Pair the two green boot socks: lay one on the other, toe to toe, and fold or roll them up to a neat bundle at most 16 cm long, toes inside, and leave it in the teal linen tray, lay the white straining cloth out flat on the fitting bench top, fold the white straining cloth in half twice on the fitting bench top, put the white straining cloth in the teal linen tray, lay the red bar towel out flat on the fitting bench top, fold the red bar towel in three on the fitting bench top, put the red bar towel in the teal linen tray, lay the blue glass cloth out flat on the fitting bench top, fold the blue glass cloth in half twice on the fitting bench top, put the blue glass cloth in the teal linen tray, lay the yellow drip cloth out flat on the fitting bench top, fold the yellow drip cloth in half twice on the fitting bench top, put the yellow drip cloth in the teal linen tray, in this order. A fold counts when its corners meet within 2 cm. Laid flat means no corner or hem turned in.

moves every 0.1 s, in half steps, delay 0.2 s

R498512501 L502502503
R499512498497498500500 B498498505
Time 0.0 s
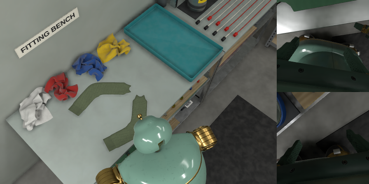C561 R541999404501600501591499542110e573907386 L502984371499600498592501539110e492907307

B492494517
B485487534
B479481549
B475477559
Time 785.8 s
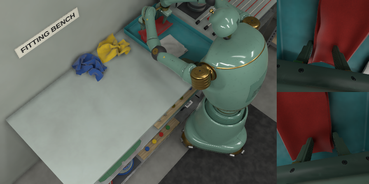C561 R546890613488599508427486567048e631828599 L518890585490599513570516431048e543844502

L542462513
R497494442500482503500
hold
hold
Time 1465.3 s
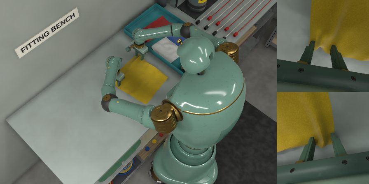C561 R509894533501600500427501569038e583816520 L471894483498600499581501441038e477821407

R487490427495478506497 L552488509505514496497
hold
L547490510
R487488427
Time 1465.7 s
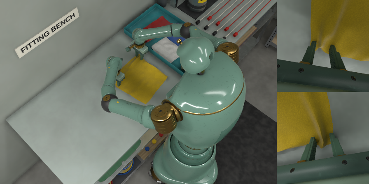C561 R509894533501600500427501568033e583816520 L472894483498600499581501441032e477821406

R487488427496480505497 L549490508505516496497
R486490428
hold
hold
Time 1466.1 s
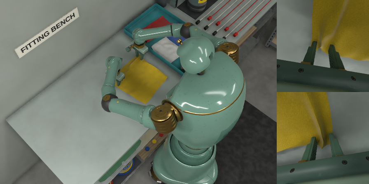C561 R509894533502600500427501569030e583816520 L471894483498600499581501441029e477821407

R487490427495478506497 L549488508506516498497
hold
R487488427 L549490508
hold
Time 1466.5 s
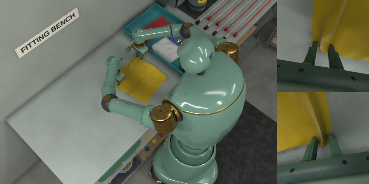C561 R509894533502600500427501569027e583816520 L471894483498600500581501441027e477821406

R487490427496480508497 L549490508505514496497
hold
R486490428495478506497 L549490508505514496497
hold
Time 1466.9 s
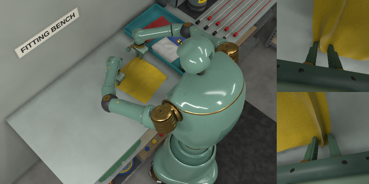C561 R509894533501600501427500569024e584816520 L471894483498600500581501441024e477821406

R486488428496480505497 L549490508506516498497
hold
R486490428 L549490508505514496500
hold
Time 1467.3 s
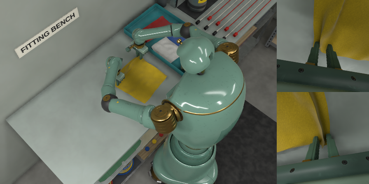C561 R509894533502600501427501569018e583816520 L471894483498600500580502440018e477821406

R486490428495478506497 L549490508505514496497
hold
hold
R486488428
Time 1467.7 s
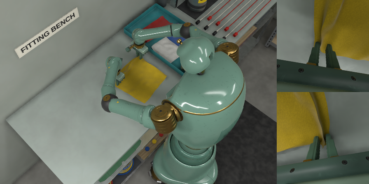C561 R509894533502600500427501568016e583816520 L472894483498600499581501441016e477821406

hold
R486490428
hold
hold
R486488428
hold
R486490428496480508500
hold
hold
R486488428
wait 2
R487490430 L549488508
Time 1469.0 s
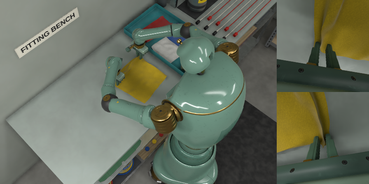C561 R509894533501600501427501568016e583816520 L472894483498600499581501441015e477821406

hold
L549490508
hold
hold
R486488428
hold
R486490428
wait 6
R487488430
hold
R486490428
hold
hold
hold
hold
hold
R487488430
hold
R486490428
hold
L549488508
hold
L549490508
R486488428
hold
hold
R487490430
hold
R486490428495480506497 L549490508506516498497
hold
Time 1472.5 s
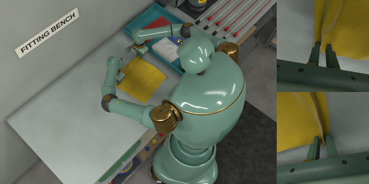C561 R509894533501600501427501568015e583816520 L472894483498600499581501441015e477821406

R487488430495480506497 L546490508505514496497
hold
R486490428495478506497 L548490507505516496497
hold
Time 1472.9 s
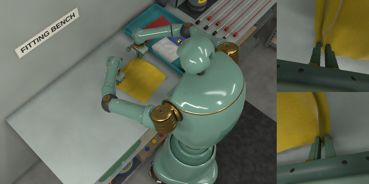C561 R509894533502600500427501569010e583816520 L471894483499600500581501441011e477822406

R486488428498480507503 L549490508
R487484430495478506500 L544484509506514498500
R487484430495478506500
hold
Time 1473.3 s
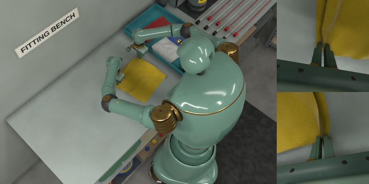C561 R509894533502600501427501569007e583816520 L471894483499600500580501441007e477822406

hold
hold
R486484428495478506497 L546484508506514498497
L547486510
hold
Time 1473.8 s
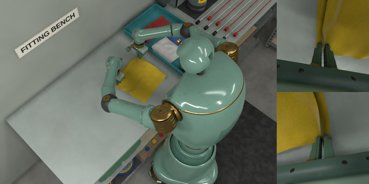C561 R509894533502600500427501569007e583816520 L471894483499600500580501441007e477822406

R486486428496478508507
hold
hold
R487486427496480505507 L546488508
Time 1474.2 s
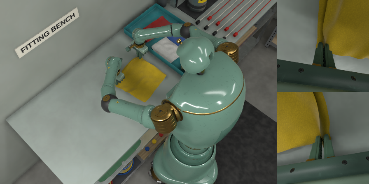C561 R509894533501600500427501568007e584816520 L471894483498600500581501441002e477822406

hold
R486486428495478506507
hold
hold
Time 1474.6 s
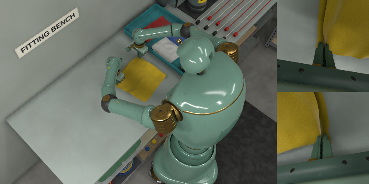C561 R509894533502600500427501569002e583816520 L471894483498600500580501441002e477822406

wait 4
L547486510
hold
hold
R486484428
R489476428498478507500 L546478508
R493464430 L546466505
R498448434498478507500 L546448501504514499500
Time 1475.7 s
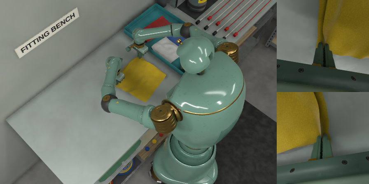C561 R509894533502600500427501568002e583816520 L471894483498600500581501441002e477822406

R504438432498478507500 L544438495503514500500
R510434430 L544434489
R514434429498480504500 L545434484503516498500
R521436429498482501500 L546436478
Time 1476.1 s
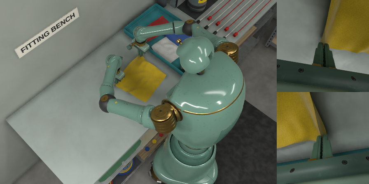C561 R511887533500600502426499568002e587813524 L472887482498600499580501441002e475818404

R529440428 L546438475503514500500
R531444432498486501500 L547442472501514502500
R532446433 L546444471500514500500
R532446433497490500500 L543446470
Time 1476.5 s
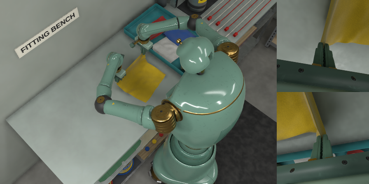C561 R516875527500600502425499566002e593807528 L475875477498600500579502438002e470812399

R530444437 L541446472502512499500
R531446439499494498500 L541444472499512498500
R533450440498496497500 L540442470
R535452444498498497500 L539446468498508497500
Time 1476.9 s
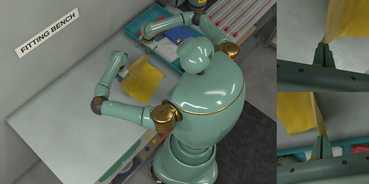C561 R521864519500600501424499565002e598801531 L479865471498600500576502435002e467806395

R537450447498500497500 L538450467498508497500
R540450450498502497500 L537452470498508497500
R539454456498502497500 L538452471498508497500
R537460462498502497500 L536456471498506497500
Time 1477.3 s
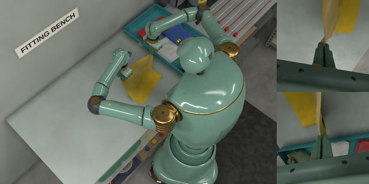C561 R528854511501600501425500566002e601793533 L485854465499600498574499432002e465798392

R531464464498502497500 L530462470499506498500
R524472469498502497500 L525470476499504498500
R516480475 L520480483499502498500
R509490486 L512488493499502498500
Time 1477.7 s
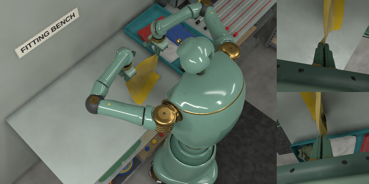C561 R535845503503600499427503569002e604786533 L491845459501600497571497430002e464791389

L506496498
hold
hold
hold
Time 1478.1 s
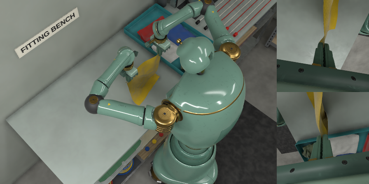C561 R537843501504600498427504569002e604784533 L492842457502600497570496429002e464789388

hold
L506498501
L507498502
hold
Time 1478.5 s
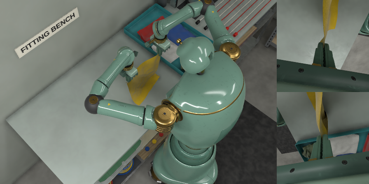C561 R537843501504600498427504569002e604784533 L492842457502600496570496429002e464789388

hold
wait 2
R505490496 L509494498
R506478495e481492492 L509482498e510490523
R504462495e482474486 L508464497e514466519
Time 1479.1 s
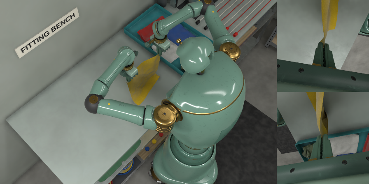C561 R537843501504600498427504569002e604784533 L493842457502600496570496429002e464789388

R502450493e480464483 L506450498e519454518
R503444490e480462483 L509442498501502502500e518450521
R502450493e478468484 L509450498e517460522
R502460496e476478485 L509460498e515472524
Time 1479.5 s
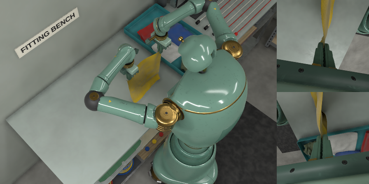C561 R538835500504600498427504569002e606775531 L493835457502600496570496429002e466779387

R502460493e476478485 L508460497e515474524
R504458492500498500500e475476486 L508456497500502500500e516474525
R506458491e475478486 L509458496e516476528
R506462491e472482486 L512462496500504500500e515478526
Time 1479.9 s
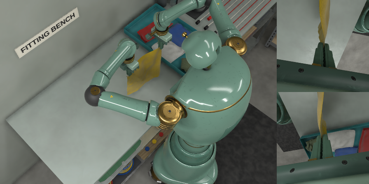C561 R538825500504600498428504569002e607764529 L494825457501600497570497429002e468767386

R504464489e472480486 L512464496e516476528
R506472488500496500500e469484486 L512470496e514480529
R506484488e469498488 L511482494e511496532
L511496494
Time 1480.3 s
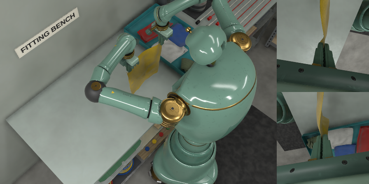C561 R538817500504600498428504569002e608754527 L494816457501600496570496428002e470756385

hold
R506498491
L515498494500504500500
hold
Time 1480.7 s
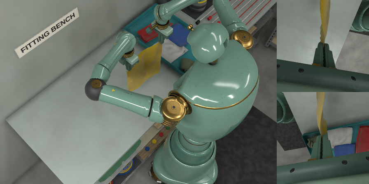C561 R538815500504600498428504569002e608751527 L493814457502600496570496429002e471753385

hold
hold
hold
hold
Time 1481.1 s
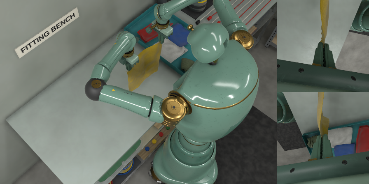C561 R538814501504600498428504569002e609751527 L493814457502600496570496429002e471753385

hold
hold
hold
hold
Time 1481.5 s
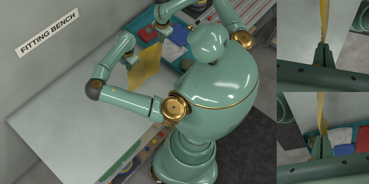C561 R538814501504600498428504569002e609751527 L493814457502600496570496429002e471753385

hold
hold
hold
hold
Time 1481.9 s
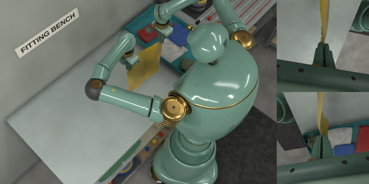C561 R538814501504600498428504569002e609751527 L493814457502600496570496429002e471753385

hold
hold
hold
hold
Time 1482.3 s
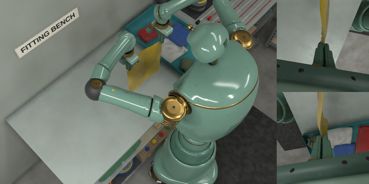C561 R538814501504600498428504569002e609751527 L493814457502600496570496429002e471753385

hold
R516502481499496498500 L521502484497504500500
R524504475496498495500 L530504473496504498500
R535508466495498494500 L538506464496502495500
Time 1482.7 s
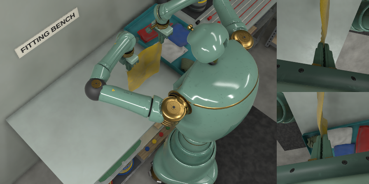C561 R538814501504600498428504569002e609751527 L493814457502600496570496429002e471753385

R543510458492496493500 L545506456494502492500
R547510450491496492500 L550508450491502492500
R552510446491498492500 L553510447491502492500
R553510445490498490500 L556512448491502492500
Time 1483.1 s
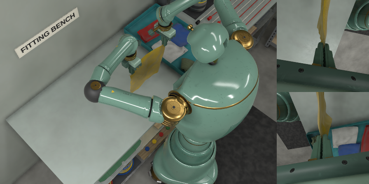C561 R543816496507600494428509569002e610752527 L498815451505600493570492429002e470753382

R556510445490498490500 L556510448490502490500
R556512445490500487500 L555508446489502488500
R553510445490500487500 L555506443487502490500
R553508445489498488500 L556508445487502490500
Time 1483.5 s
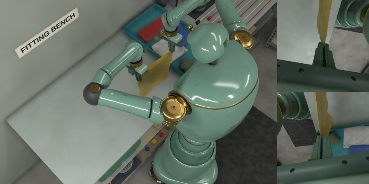C561 R554818486513598487429518568002e613752528 L508818441512598487569483430002e470754380

R555508446489500488500 L557510449489500488500
R552512446489500488500 L558514454489500488500
R549516443490500490500 L558516454490500490500
R551520441491500492500 L558520451491500492500
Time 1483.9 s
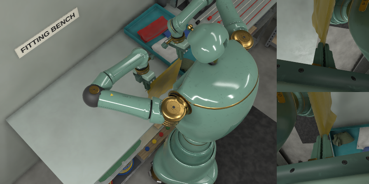C561 R565819475522595480431530566002e614754528 L519819429519596479567471432002e469755378

R554524442494500492500 L560524450492500493500
R548530451494500492500 L552530456494500495500
R535536464495500494500 L540534467494500495500
R517546480 L523542480
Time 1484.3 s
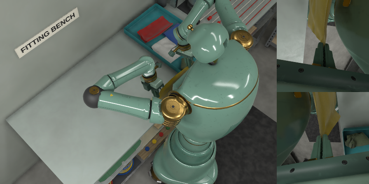C561 R576823464528592474433538564002e612758528 L531823419526593473565463434002e469759380

R506554491499500498500 L510552490497500500500
R502562496 L504562495
R502566496 L503568498500500500500
R505570496502500499500 L506570498500500500500
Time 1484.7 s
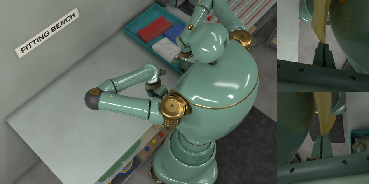C561 R580832460531590471434543562002e611766528 L535832414529591470564458435002e469767381

R506566498 L505568496
R506556498 L505560496498500501500
R505542496 L503544498
R504524495e501520494 L503526498
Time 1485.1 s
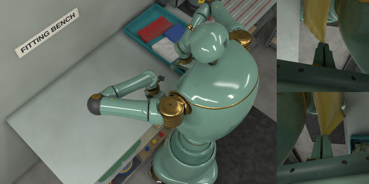C561 R581846460532590470435544562002e611776528 L535846414530590469563457435002e470778380

Le503510498
hold
hold
hold
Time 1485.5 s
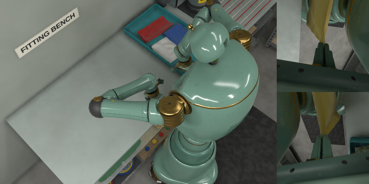C561 R581851460532590470435544562002e612781527 L535851414530590469563457435002e471782379

hold
R505506496
R505508496 L505506496
hold
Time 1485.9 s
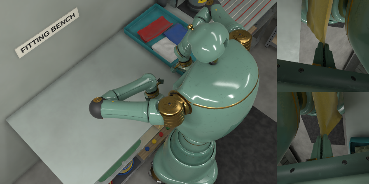C561 R581851460532590470435544562002e612781527 L535851414530590469563457435002e471782379

hold
hold
hold
hold
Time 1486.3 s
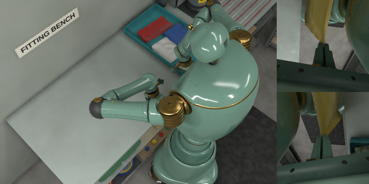C561 R581851460532590470435544562002e612781527 L535851414530590469563457435002e471783379

hold
hold
hold
hold
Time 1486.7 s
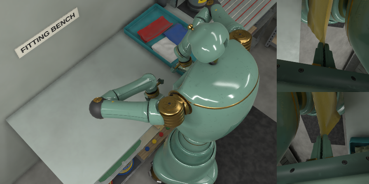C561 R581851460532590470435544562002e612781527 L535851414530590469563457435002e471783379

hold
hold
hold
hold
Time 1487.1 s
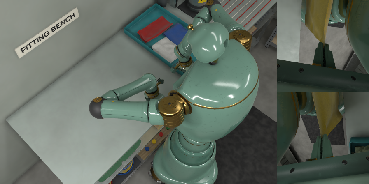C561 R581851460532590470435544562002e612781527 L535851414530590469563457435002e471783379

hold
hold
R503506498 L503506498
R498510501 L497510502
